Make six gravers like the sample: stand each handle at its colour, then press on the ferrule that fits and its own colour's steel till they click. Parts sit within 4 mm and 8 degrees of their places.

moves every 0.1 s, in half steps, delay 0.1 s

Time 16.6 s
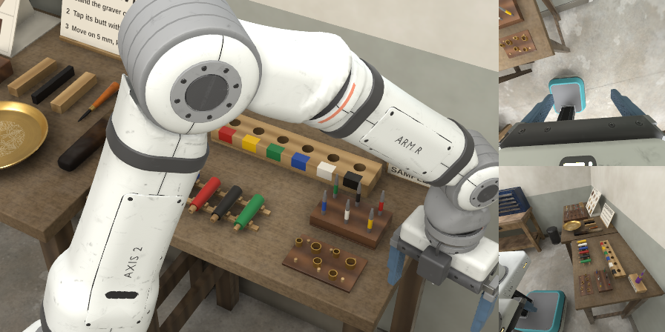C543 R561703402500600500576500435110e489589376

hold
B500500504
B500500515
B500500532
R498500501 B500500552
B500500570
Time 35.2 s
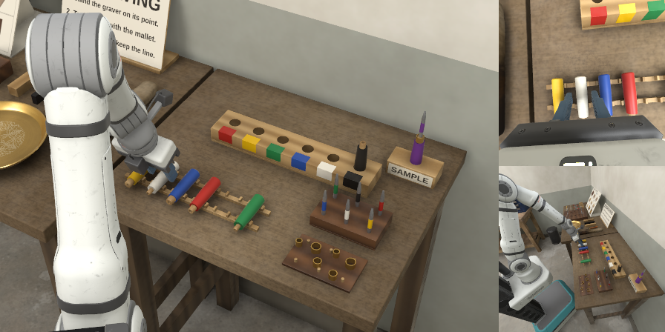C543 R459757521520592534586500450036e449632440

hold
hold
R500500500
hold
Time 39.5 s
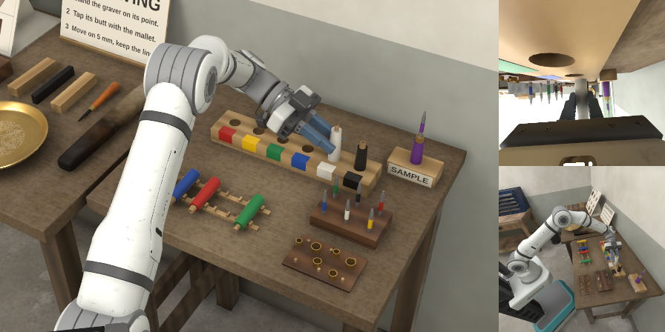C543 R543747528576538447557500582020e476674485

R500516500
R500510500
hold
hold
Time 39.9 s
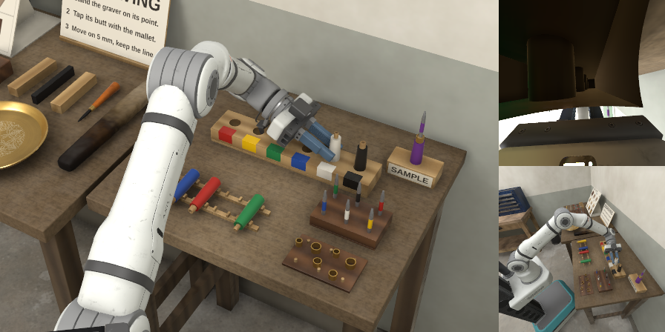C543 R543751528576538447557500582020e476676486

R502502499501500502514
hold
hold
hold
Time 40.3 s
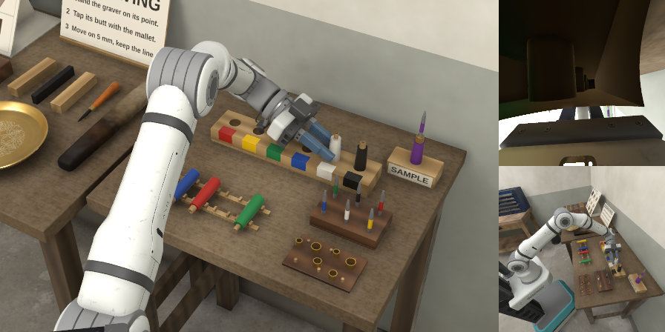C543 R544751528576538447557500582030e476676486

R499498498
hold
R498496501
R489488506
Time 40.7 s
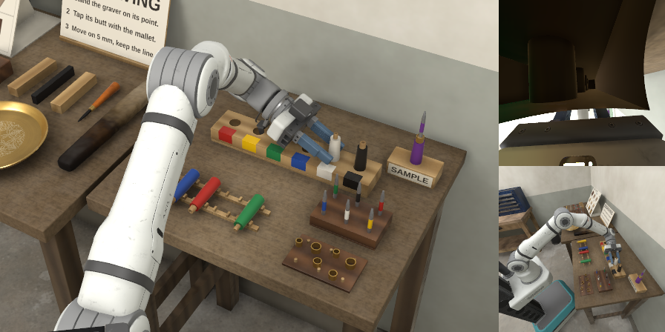C543 R543751528576538447557500582034e476676486

R474476513503502500500
R451466516511508501500
R433464515522516505500
R422476501536524507500
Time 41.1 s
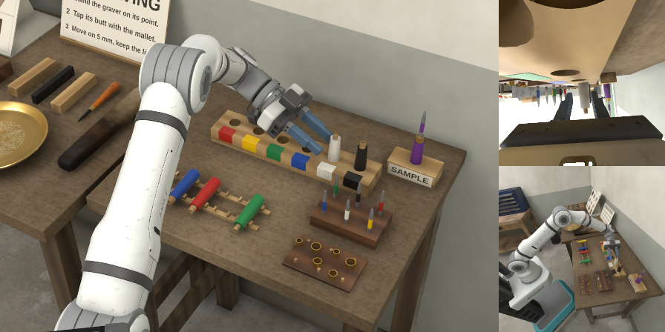C543 R537746531573541446560497580034e474674485

R418492486547532511500
R419506475554538514500
R421510473557538514500
R419512475556538512500
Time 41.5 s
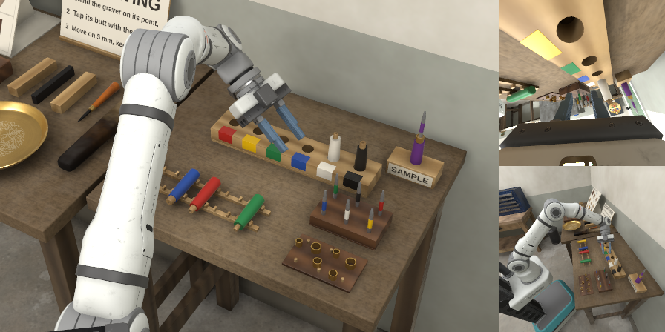C543 R520745528558564449577478560034e468663480

R420512476556538512505
R421512478555540515500
R424510478555538515500
R424508478555538515497
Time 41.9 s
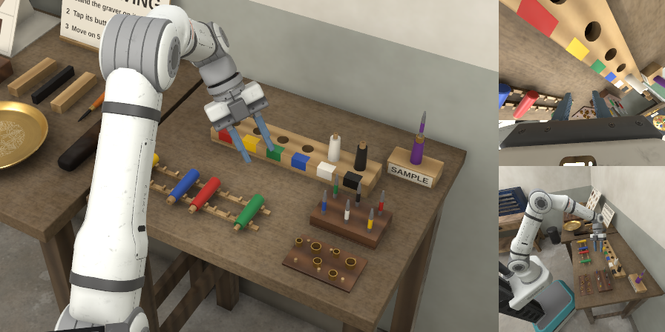C543 R503748523538587469592468523039e463647464

R423506479557538514500
R424506481557538514500
R424504481554538514500
R425504483554538514500
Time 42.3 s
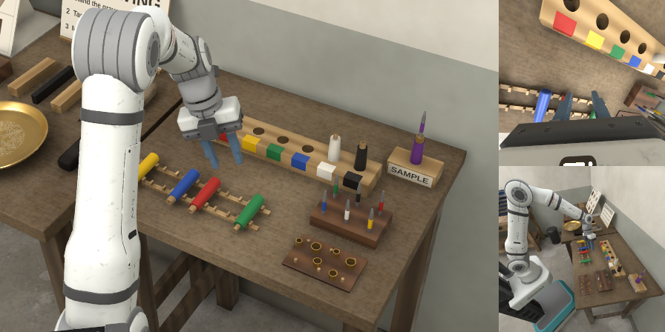C543 R487749519525597497596475486036e458636448

R428502483554536514500
R436502484550532512500
R446500486541528511500
R457500491533522510500
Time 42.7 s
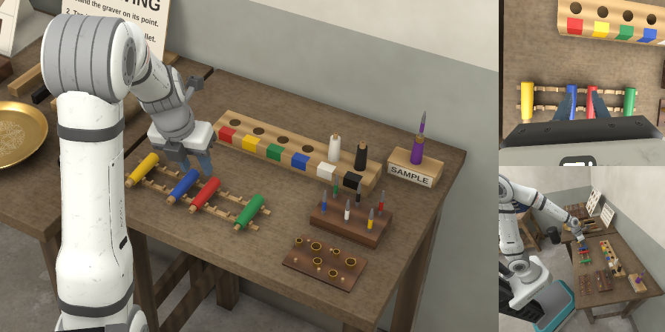C543 R474749516520595526590492458036e454630434

R468500492525516506500
R483500495514510504500
hold
R500500500
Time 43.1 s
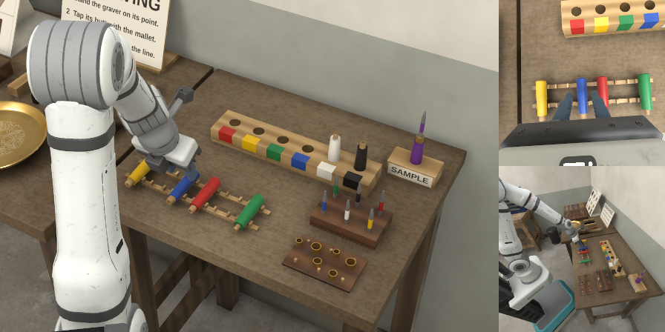C543 R470749515520592535587500451036e452628430

hold
hold
R500514500
R500530500500502500500
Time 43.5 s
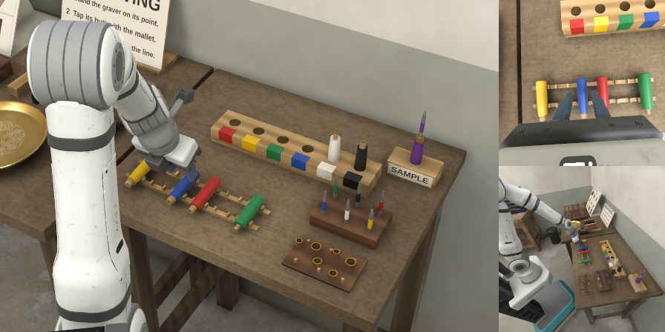C543 R469750515520592535587500451036e452628431

R500542500
R500542500
R500530500
R500518500500500500476
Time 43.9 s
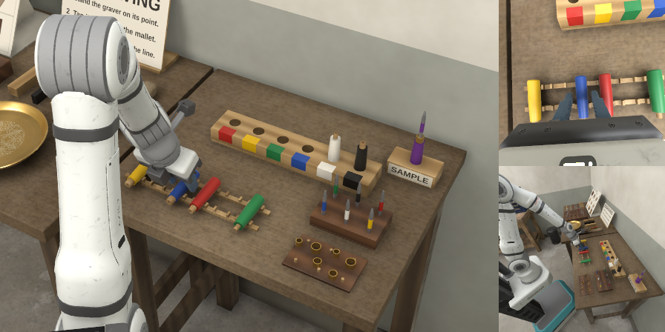C543 R469758515520592534586500450036e453631437

hold
hold
hold
hold
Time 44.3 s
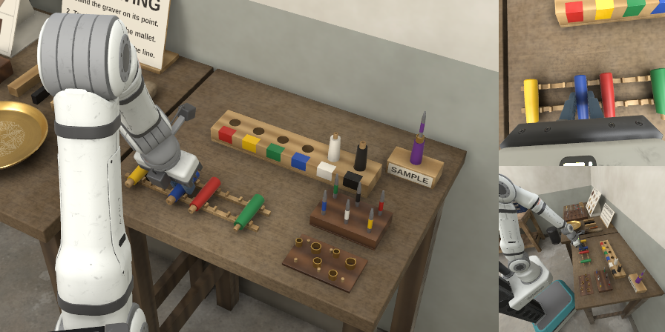C543 R469759515520592534586500450020e453631438

hold
R500496500
R500482500
R504464502497498500500
R515446503488494497500
R527438509478486495500
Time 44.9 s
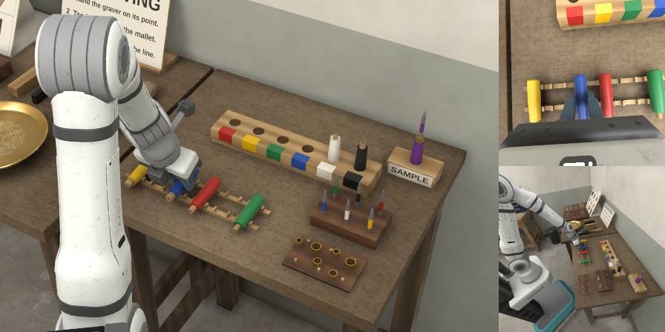C543 R470754515520592533587499451020e453629434

R544448514463474491500
R556464517451466490500
R566484519446462489500
R567494521444462488500
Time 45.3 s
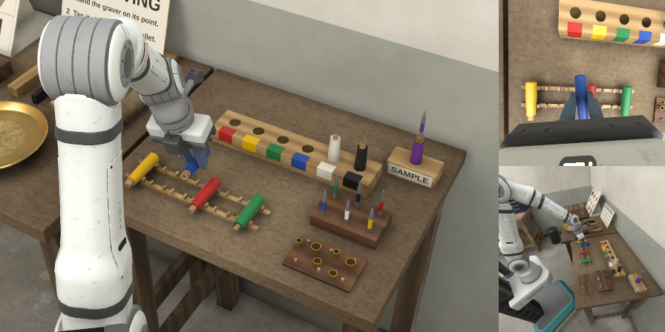C543 R479745518521597511594483470020e456632440

R569496520443462486500
R570496521443462486500
R572496520446462486500
R573496522446462486500
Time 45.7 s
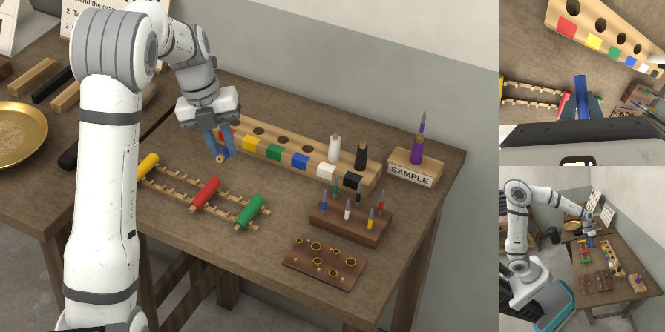C543 R492744521529594483596471501020e460639453

R573496522446462486500
R571494523444462488500
R574492523443462486500
R573492524445462485500
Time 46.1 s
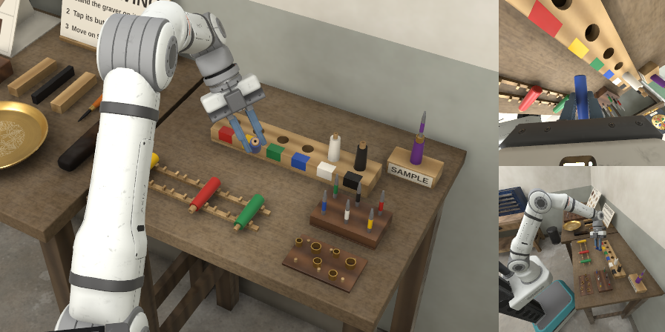C543 R508743526546578457587472541020e465655473

R574492526446462486500
R572492527447462488500
R567492526450464488500
R557492524457468488500
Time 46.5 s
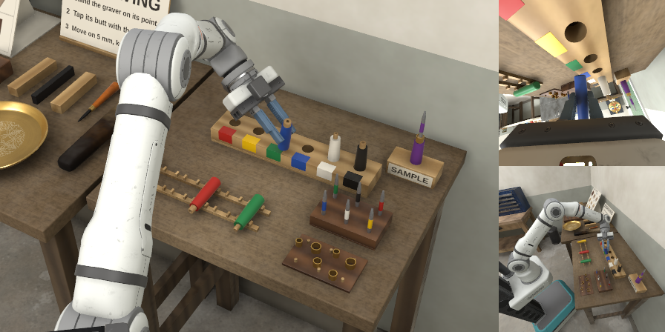C543 R521741531562557446573484567020e467665481

R545492518467476490500
R533494512477482493500
R517498509488490497500
R505500503
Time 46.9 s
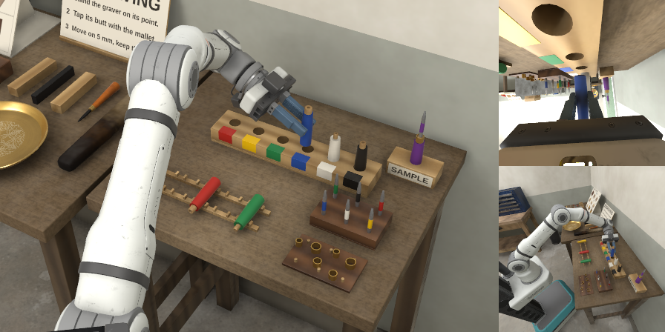C543 R531740535575538446558500581020e469674486

hold
hold
R502502499
R502508499
R502518499
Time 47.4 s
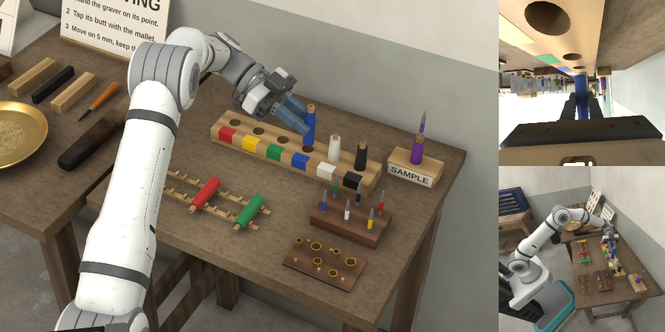C543 R532740535576538447558500582020e469674487

R499528498
R499534498
R500536500
R502532499
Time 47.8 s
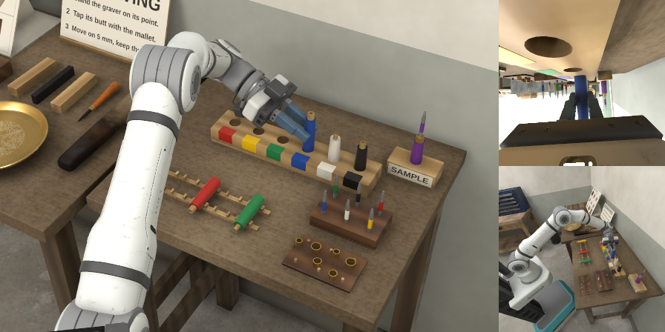C543 R531746535576538447558500582020e470677488

R500526500
R500518500
R500510500
hold
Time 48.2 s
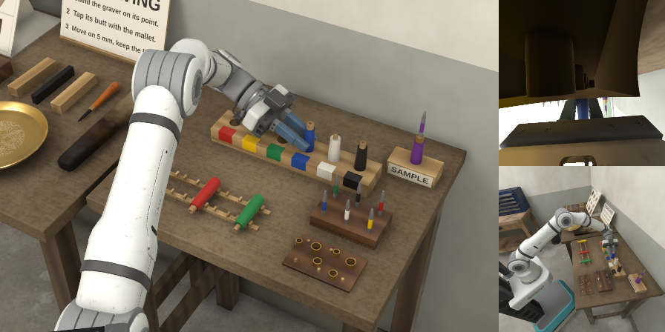C543 R531751535576538447558500582020e470679489

hold
R500502500501500502514
hold
hold
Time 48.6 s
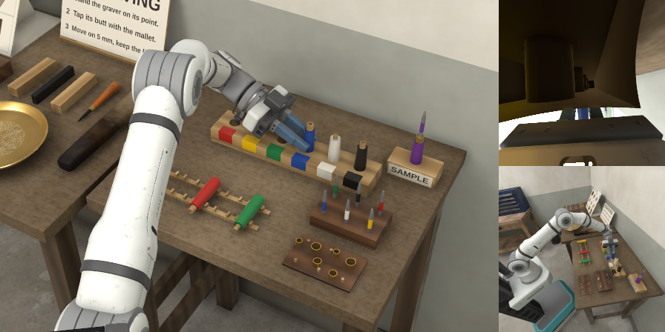C543 R531751535576538447558500582028e470679489

hold
hold
hold
R495492504
R486482508
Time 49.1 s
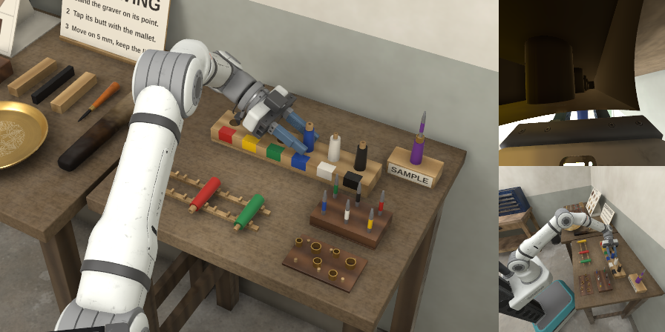C543 R531751535576538447558500582034e470679489

R469462519
R452442530503502500500
R443436527511506501500
R442446510521514504500
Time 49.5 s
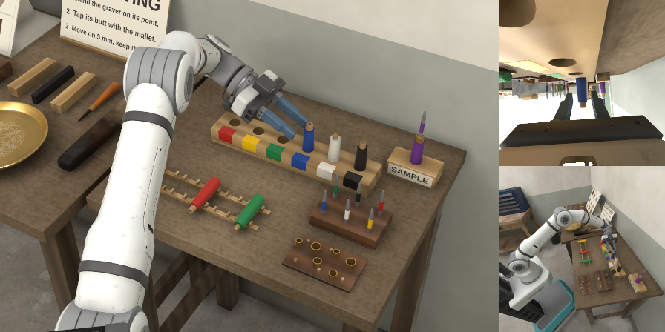C543 R524742540575539447558499581034e467677489

R452464484533524507500
R462488461544532511500
R472506445551536513504
R477514442554538514500
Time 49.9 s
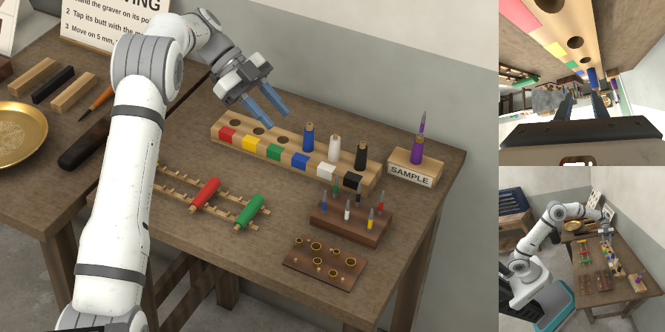C543 R515738534561560448574481565035e464664481

R477514442556538512500
R478514443556538512497
R477512445554538514500
R478512446554538514500
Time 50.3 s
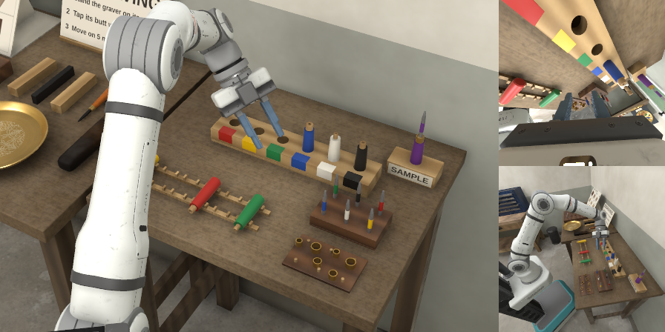C543 R510741523543582462589468533035e465648465

R478512446554538514500
R478510446556536512500
R479508448556536512500
R479508450554536514504
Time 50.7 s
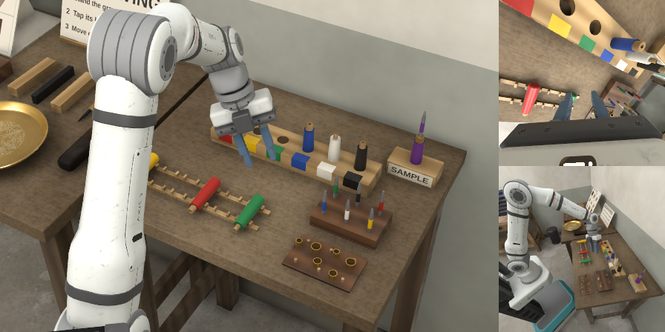C543 R506743512529595488595471497035e464635446

R482508451555538515500
R482506451554538514500
R484508451553536512500
R485514456549532510500
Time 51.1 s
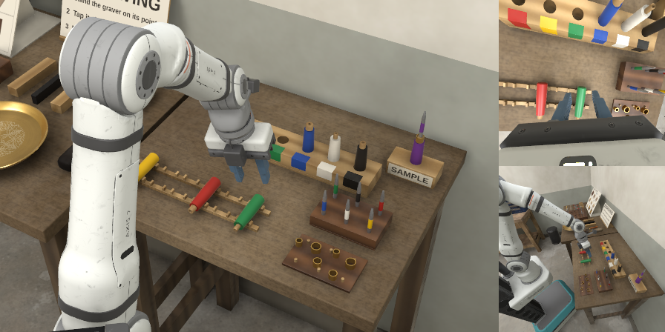C543 R502744502521596518592487463039e461628426

R488520466537524509500
R493526478525516506500
R498524491512508503503
hold
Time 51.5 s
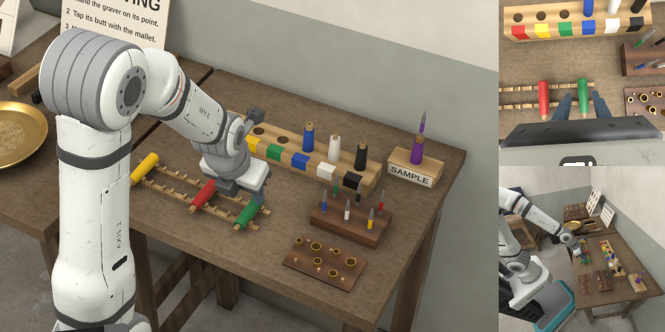C543 R501749497520592535587500451039e459627421

hold
R499500498500500500495
hold
hold
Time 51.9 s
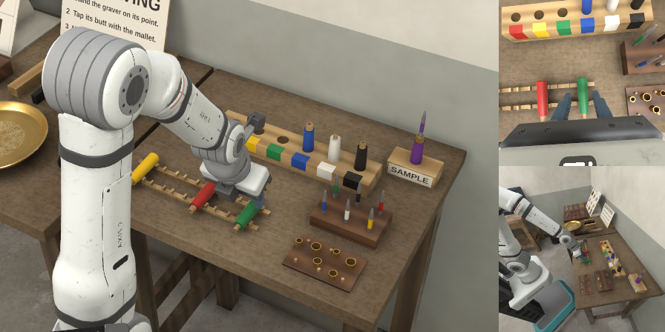C543 R501750497520592535587500450037e460627421

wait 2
R501514502498500501500
R504528502
R504540502498502501500
R500540500
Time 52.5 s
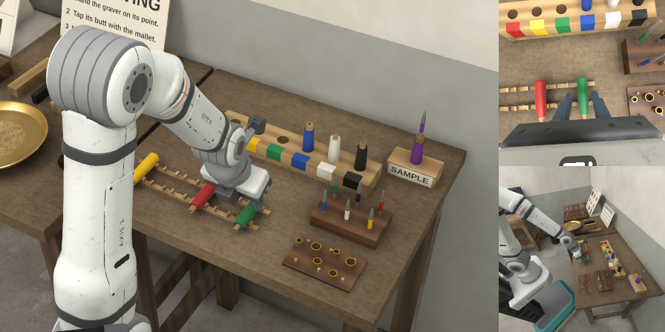C543 R501752497519592534587500450037e461627424

R499530498
R500518500500500500475
hold
hold
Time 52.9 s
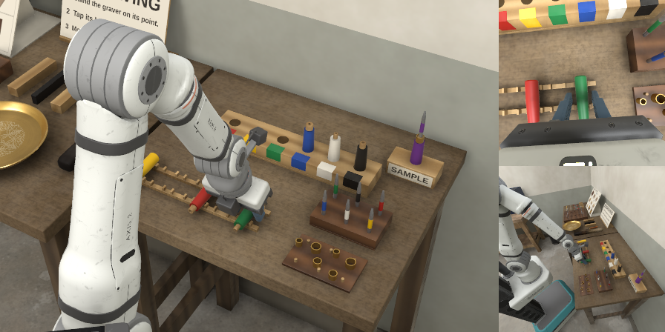C543 R501759497519592534586500449034e464629429

hold
hold
hold
R500496500
R500482500
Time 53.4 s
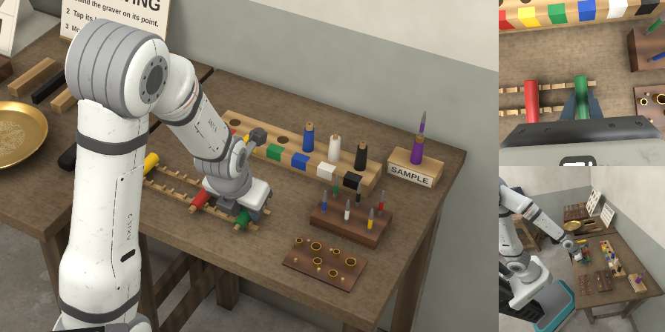C543 R501759497519592534586500449020e464629429

R501466502499498498500
R503448510489492496500
R506438521476484496500
R512448534461474493500
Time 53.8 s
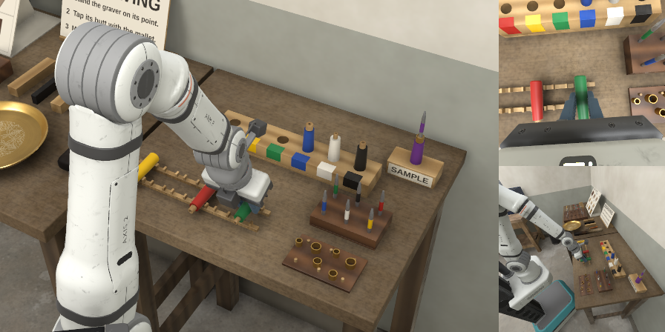C543 R501753498520593532587498451020e462628425

R517464540451468490500
R519482546447464488500
R520492548444462488500
R520498548444462488500
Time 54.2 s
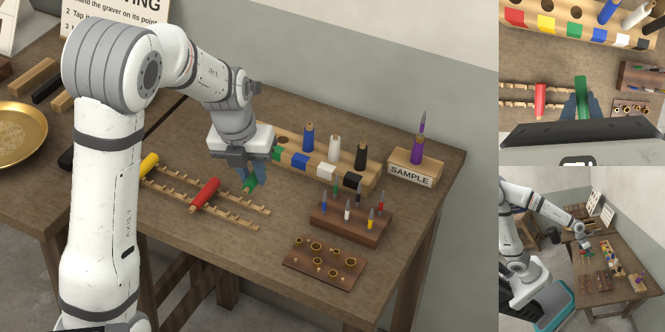C543 R504744507523597503595478478020e464632438

R520498548444462488500
R520496548446462486500
R520496548446462486500
R522496551446464486500
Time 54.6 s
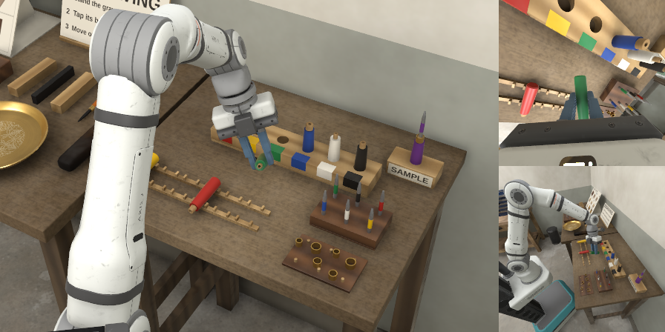C543 R509744516534590473594469514020e466643458

R522494551444464488500
R522492551444462488500
R524492553444462488500
R525492554447462488500
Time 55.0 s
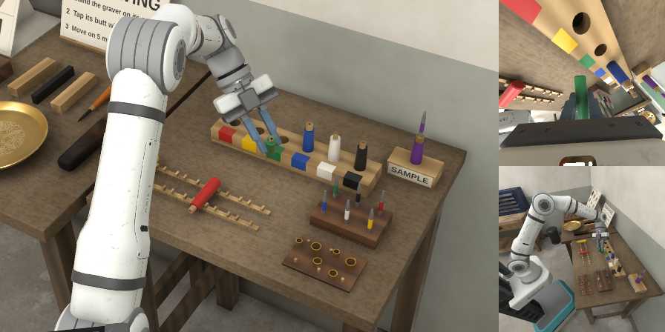C543 R513742527551572452583474549020e465659476

R525492554447462488500
R522492551450464488500
R519494546456468489500
R516494536465476492500
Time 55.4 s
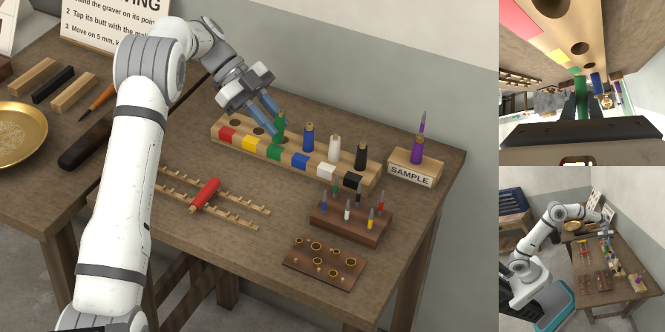C543 R517741538568548445566491574020e464674487

R510494525475482494500
R507496512488490497500
R504500505496496498500
hold
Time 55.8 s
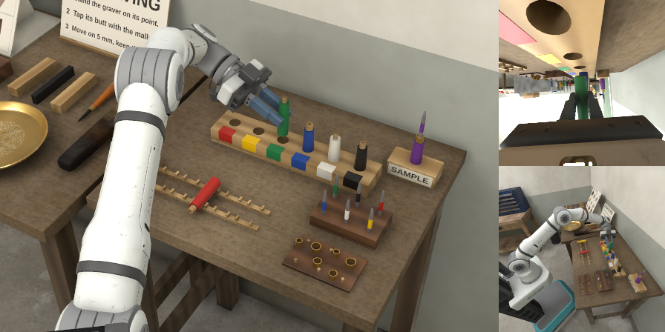C543 R519740542575538446558500582020e463678490

hold
hold
R499502498
R499508498502500499500
R500518500
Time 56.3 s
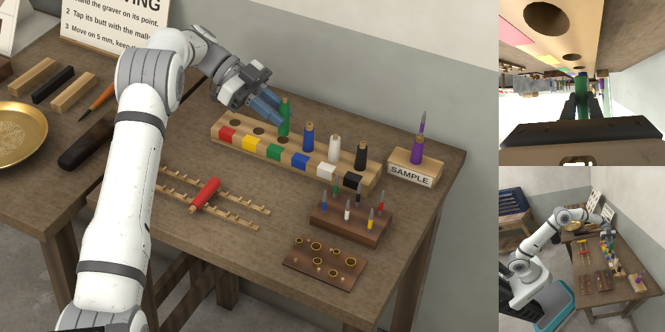C543 R519740542576538446558500582020e463678490

R500526500
R500532500
R500534500
R500532500
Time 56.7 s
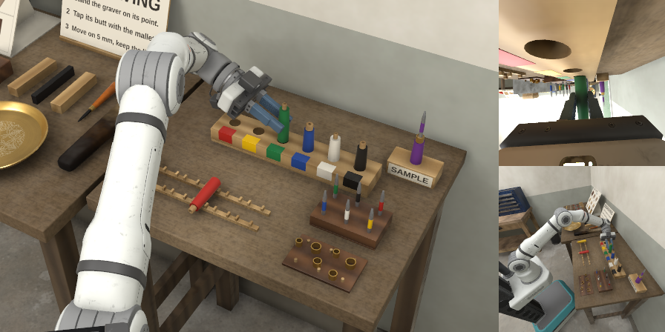C543 R519745542576537447558499582020e463680491

R500526500
R500516500
R502510499
hold
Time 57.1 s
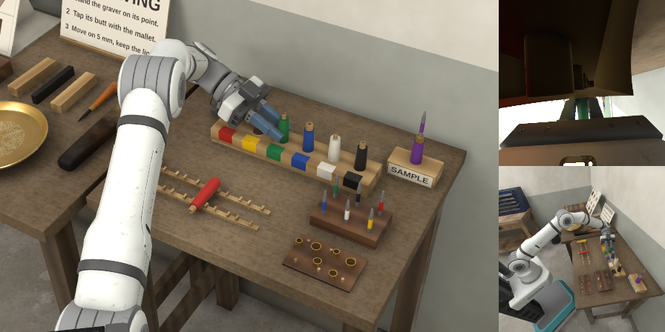C543 R519751542576537447558499582020e463683493

hold
hold
R500500500500500500515
R500500500500500500514
hold
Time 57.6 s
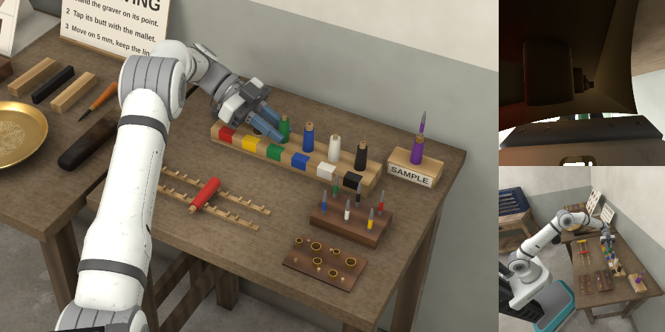C543 R519751542576538447558499582022e463684493

hold
R497498500
R488488504
R474476513503502500500
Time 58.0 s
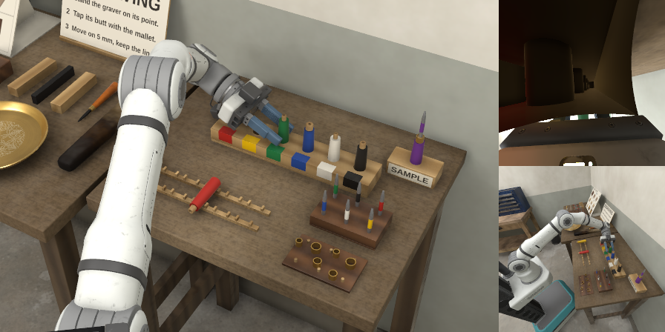C543 R519750542576538447558499582034e463683493

R452466517511508501500
R434464514522516505500
R425476498537524509500
R422492482547532511500
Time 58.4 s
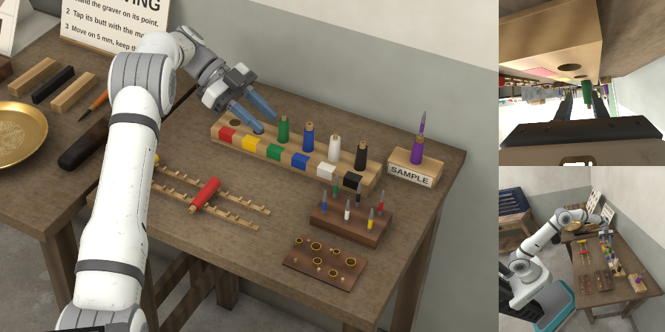C543 R507744545569548446565490575034e458679491

R423504474553536512500
R425510473556538512500
R425512473556538512500
R425512473555538515504
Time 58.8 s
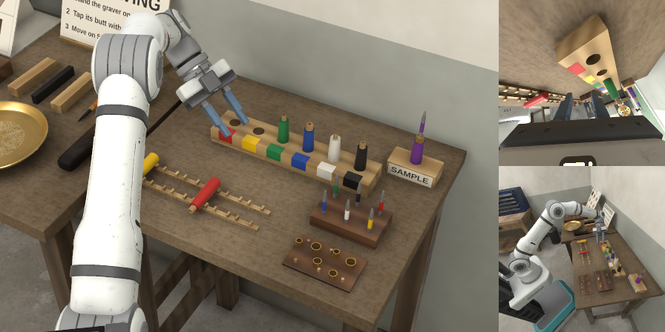C543 R493746540554569452581473552034e456668485

R427510476555538515500
R427508476557538514500
R429508477556538512500
R427508478554538514500
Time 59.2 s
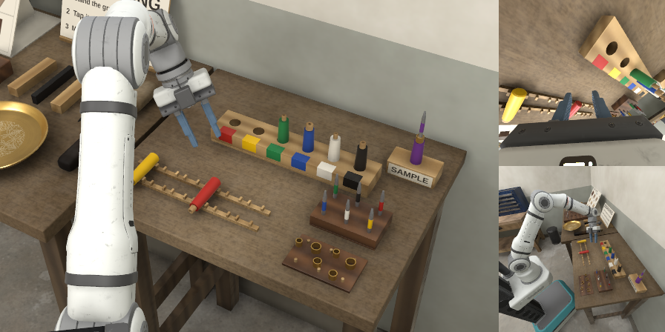C543 R477748535535590475594467513038e453649468

R430506479555538515500
R431504480557536514500
R431502480556536512503
R431502480554536514500
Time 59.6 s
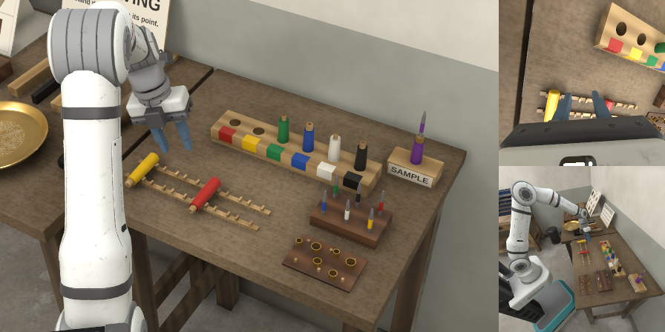C543 R462749531524597505595478477038e449638453

R440502481548534513500
R449500484544528511496
R459502489535522508500
R468500492523516507500
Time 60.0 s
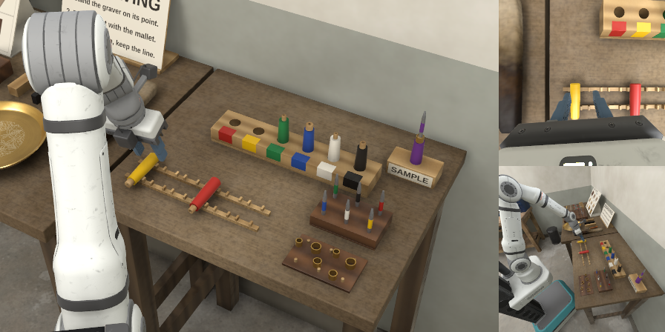C543 R451750528520593530589495454041e446632441

R483500495514510504506
R494500499
hold
hold
